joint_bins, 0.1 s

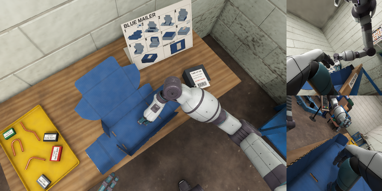R joints 51 27 -26 103 72 -89 -73, 650 -84 38, 23 11 -97, -30 95 4, 62, tips 22 19 153, 29 100 155, 6 102 154. L joints 2 45 5 110 142 -61 -98, 468 255 65, 28 -80 -53, -17 50 -85, 109, tips 21 7 153, 30 -122 155, 6 -123 155. Torso joints 467. Base. Camera 483 57 978, 28 -18 -94, -56 -83 0

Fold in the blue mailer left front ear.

128 128 128 128 128 128 128 149 128 128 128 128 128 128 128 128 128 128 128 128 128 128 128 128 255 128 128 128 128 127 128 128 128 128 128 128 128 128
